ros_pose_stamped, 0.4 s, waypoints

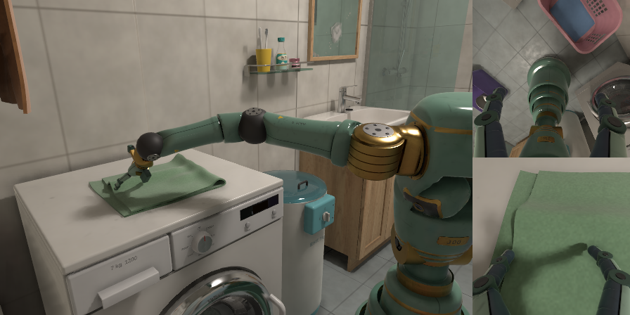R -91 -748 880, -45 -54 -71, -77 64 0, 72, tips 0 -42 96, 0 41 97. L 358 -3 956, 0 0 -100, 0 -100 0, 83, tips 0 50 96, 0 -49 97. Camera 711 -394 1204, -95 -8 -30, -7 100 -3
right_pose: {position: {x: -0.0913, y: -0.7477, z: 0.8801}, orientation: {x: 0.394, y: -0.837, z: 0.162, w: 0.344}}
right_gripper: {position: 0.0717}
right_thumb: {thumb_x: 0.0000, thumb_y: -0.0419, thumb_z: 0.0963}
right_index: {index_x: 0.0000, index_y: 0.0407, index_z: 0.0966}
left_pose: {position: {x: 0.3578, y: -0.0033, z: 0.9564}, orientation: {x: -1.000, y: 0.000, z: 0.001, w: 0.001}}
left_gripper: {position: 0.0832}
left_thumb: {thumb_x: 0.0000, thumb_y: 0.0497, thumb_z: 0.0964}
left_index: {index_x: 0.0000, index_y: -0.0493, index_z: 0.0967}

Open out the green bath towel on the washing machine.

right_pose: {position: {x: -0.0913, y: -0.7486, z: 0.8709}, orientation: {x: 0.394, y: -0.837, z: 0.163, w: 0.344}}
right_gripper: {position: 0.0720}
right_index: {index_x: 0.0000, index_y: 0.0408, index_z: 0.0962}
